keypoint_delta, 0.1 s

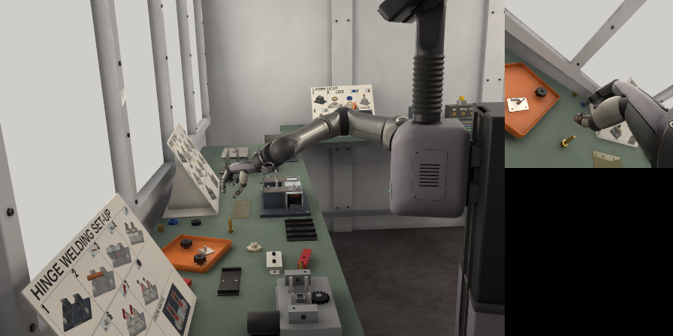R -87 403 1284, -39 92 1, -87 -37 32, 11, tips 13 23 104, 13 56 106, 5 37 62, -8 34 55. Base. Camera 1403, -1 25 97, 100 5 0

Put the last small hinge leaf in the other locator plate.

R479504482496498484508505491t500500500i499500499m500500500r500500500 B500500500
